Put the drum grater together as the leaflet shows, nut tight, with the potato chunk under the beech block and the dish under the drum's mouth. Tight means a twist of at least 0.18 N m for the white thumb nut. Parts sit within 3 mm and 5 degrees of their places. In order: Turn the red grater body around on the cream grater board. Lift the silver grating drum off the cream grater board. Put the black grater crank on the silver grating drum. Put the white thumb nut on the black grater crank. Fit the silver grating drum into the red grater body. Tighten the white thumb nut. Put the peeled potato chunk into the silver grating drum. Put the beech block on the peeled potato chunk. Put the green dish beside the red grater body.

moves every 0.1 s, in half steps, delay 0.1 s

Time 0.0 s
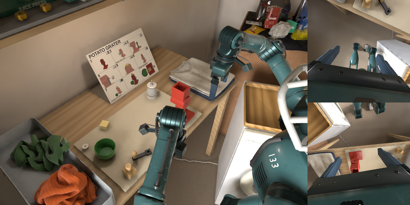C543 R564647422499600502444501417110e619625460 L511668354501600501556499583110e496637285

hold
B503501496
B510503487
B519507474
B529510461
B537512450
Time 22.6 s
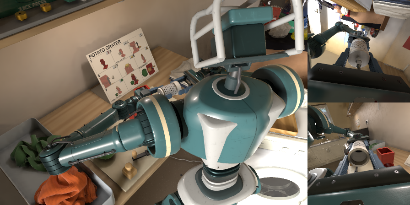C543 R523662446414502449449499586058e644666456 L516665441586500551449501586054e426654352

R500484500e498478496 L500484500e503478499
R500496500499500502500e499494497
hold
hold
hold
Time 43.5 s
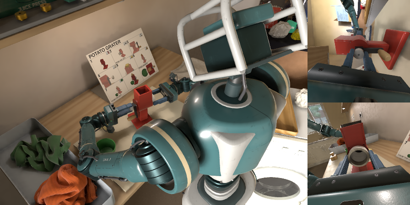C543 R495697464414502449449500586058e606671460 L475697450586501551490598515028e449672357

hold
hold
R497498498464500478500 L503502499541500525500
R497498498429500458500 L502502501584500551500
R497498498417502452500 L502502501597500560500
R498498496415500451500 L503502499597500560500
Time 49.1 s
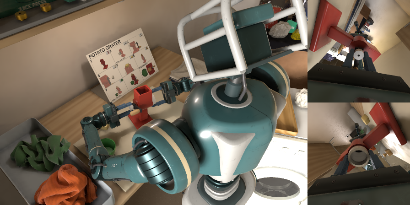C543 R495698464414499449529581449058e604660469 L474699453586498551486403519028e458679358

R498496499442500469500 L498502499549500530509
R497496501481500490500
R497498501496500499500
L500500500499500502500
hold
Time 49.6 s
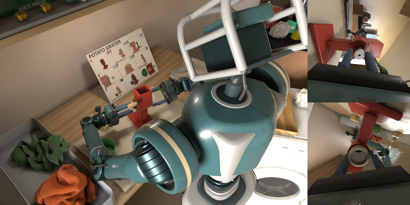C543 R495698464414499450543550425058e603657471 L474699453587499550504401489037e459680359

hold
R497498498543500526500 L500500500459500475500
R498500496582500550500 L500500500416500449500e488492497
R498500496594500557500 L500500500402500442500
R499500497597500560500 L498500499402500442500
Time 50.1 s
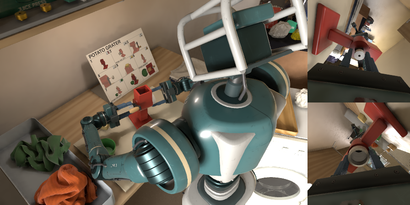C543 R495698464414499449523588459058e605660469 L474700452586499551476411539037e457678358

R498500499597500560500e503520488 L500498500402500442500
R498500499597500560500 L500498500402500442500
R498500499597500557500 L501500498400500441500
R498500499596500558500 L501500498400500441500e487490494
R498502499594500557500 L500500500403500443500
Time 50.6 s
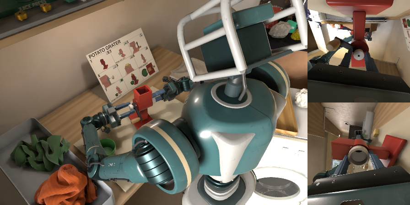C543 R495697465415501448471583548058e606666465 L475699451586500551449501586037e455677357

R498500499594500557500 L498500499403498443500
R498500499597500560500 L498500499400498441500
R497500501596500558500e498520484 L498500499400500441500e485488497
R496500499597500557500 L500500500400500441500
R496498499587500553500 L500500500408500447482
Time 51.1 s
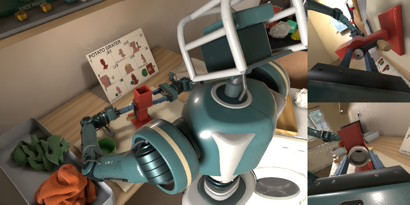C543 R495696464414502448448502586058e606671461 L475698450586501551471584546037e452675357

R497500498553502533500 L499500497446500466500
R497500498518502512500 L498500499482500488500
hold
R496498499492500497500 L498502499508500506500
R496498499458500477500 L498502499543500526500
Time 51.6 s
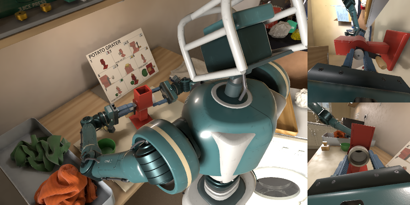C543 R495696463414503449452464580058e607673459 L476697450586501551490598515028e451674357

R497498498422500455500 L498502499579500547500e506504499
R498500499407500445500 L498502499595500556500
R498500499403500443500 L498502499597500557500
R498498499402500442500 L498502499598500558500
R497498498402500442500e496474521 L497500501600500559500
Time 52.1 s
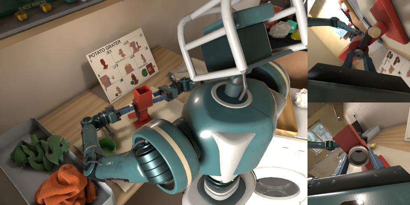C543 R495697464415501448458557570058e606668463 L476699451586500552452536580028e454676357

R497498498403500443500 L498500499599500561500
R497498498403500443500 L498500499597500560500e505504503
R497498498403500443500 L498502499597500557500
R497498498402500442500 L498502499600502559500
R497498498402500445500 L498502499597500560500
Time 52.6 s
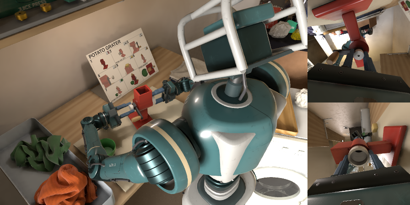C543 R495698464414499448499600500058e606663466 L475699452586498552457442569028e456678357

R497496498401500444500 L498500499599500561500
R497496498401500444500 L498500499599500561500e504502505
R496496499408500447500 L498502499592500556514
R496496499444500468500 L498502499554500534509
R496498499481500490500 L501500498518502512500
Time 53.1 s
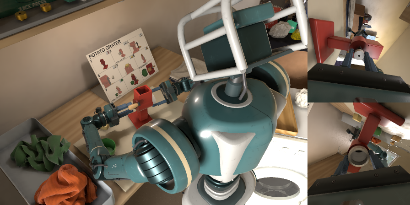C543 R495698464414499450542553426058e604657470 L474699453586499550504400491037e459680359

hold
R497498498504500505500 L500498500493500496500
R497498498538500525500e498506499 L500500500457500474500
R497498498576500545500 L500500500419500451500
R497498498593500555500 L500500500403500443500e487492494
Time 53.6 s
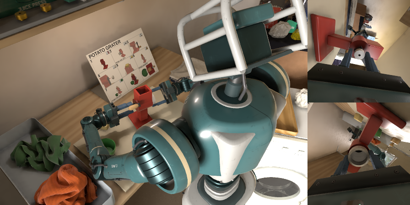C543 R495698464414499449535571438058e603658470 L474699453587499550491401512037e459679359

R498498496596500558500 L498500499403500443500
R498500496596500558500 L498500499403500443500
R497500498594500557500 L500500500402500442500
R497500498594498557500 L500500500402500442500
R497500498595500556500 L498500499403500443500e484490495
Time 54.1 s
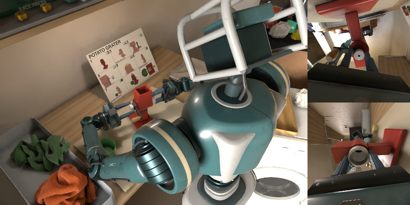C543 R495697465415500448486596523058e606664466 L475699451586499551451468581037e456678358

R497500498594500557500e502518487 L498500499402500442500
R497500498596500558500 L500498500400500441500
R497500498597500557500 L500500500402500442500
R497500498597500557500 L501500498402500442500
R497500498597500557500 L500500500402500442500
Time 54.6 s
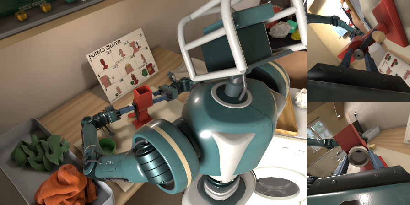C543 R495696464414502448450523584058e606669462 L476698450586501551463570561037e453675357

R497500498589500554500 L500500500410500448482
R496500499554500534500 L498500499444500468500e488490497
L498500499479500488500
hold
hold
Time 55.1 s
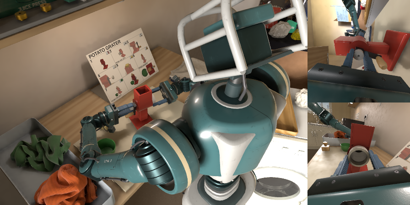C543 R495696464414502449452464580058e606674458 L476697450586501551490599514028e451673357

hold
R498500499461500476500 L499502502543498526500
R498500499418500453500e500476519 L499502502585498549500
R497500498407502445500 L499502502597500557500
R497500498403500443500 L499502502598500558500
R498500499403500443500 L500502500598498558500
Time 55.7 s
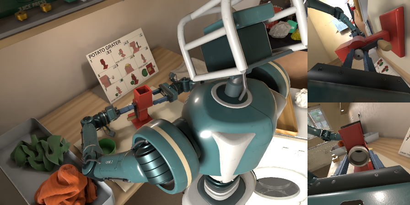C543 R495696464414501449450519584058e606670461 L476698450586501551464572559028e453675357

R498498499403500443500 L500500500600500559500e507508500
R498498499403500443500 L497500501600500559500
R498498499403500443500 L498500499598500558500
R498498499403500443500 L498502499598500558500
R498498499405500444500e491474518 L498502499598500558500
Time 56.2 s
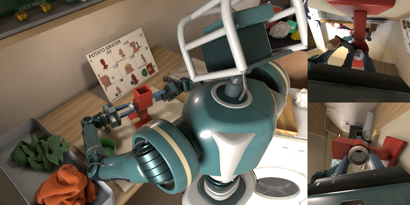C543 R495697465414500448484595526058e606665465 L475699452586499552450471582028e456678357

R498498499403500443500 L498502499600500559500
R497498501404500446500 L498502499599500561500e505504503
R496498499404500446500 L498502499597500560500
R496496499411500450500 L498502499591500555514
R497496501444500468500 L498502499556502535509
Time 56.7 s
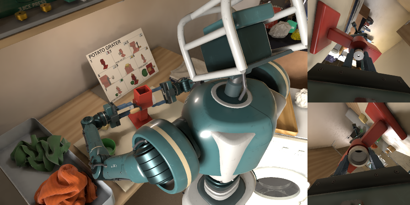C543 R495699464414499450537566435058e603658470 L474699453586498551495400506028e460680359

hold
R497498498497500501500
R497498498506500506500 L502500501493500496500
R497498498541500525500 L500500500459500475500
R497498498577500546500 L501500498420500454500e487496491
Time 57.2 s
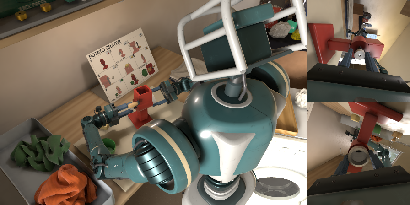C543 R495698464414499450542552426058e603657470 L474699453587499550504400491037e460679360

R497498498594500557500e504518491 L501498498405500444500
R497500498597500560500 L499498497402498442500
R497500498597500560500 L498500499400498441500
R497500498596500558500 L500500500403500440500
R497500498596500558500 L499500502402500442500
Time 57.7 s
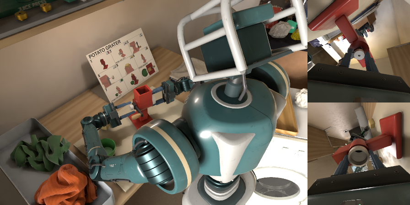C543 R495698465414499448502600495058e605662467 L475700452586499551459439568037e457679357

R497500498598500558500 L500500500402500442500e487488498
R497500498597500557500 L501500498402500442500
R497500498596500558500 L498500499402500442500
R497500498597500560500e501522484 L499498502402500442500
R497500498598500558500 L500500500402500442500
